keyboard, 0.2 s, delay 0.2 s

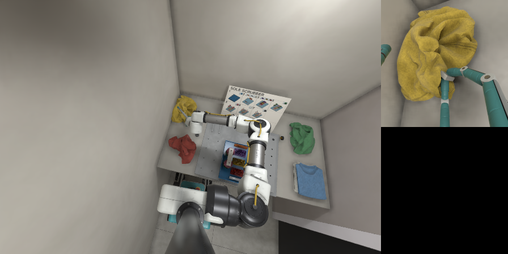R -33 1086 557, -22 76 62, 60 60 -52, 73, tips 0 -111 194, 14 3 201, -3 2 197. Base. Camera 1902, 0 92 40, 100 0 0

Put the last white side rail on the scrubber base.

> r11 k1 j2
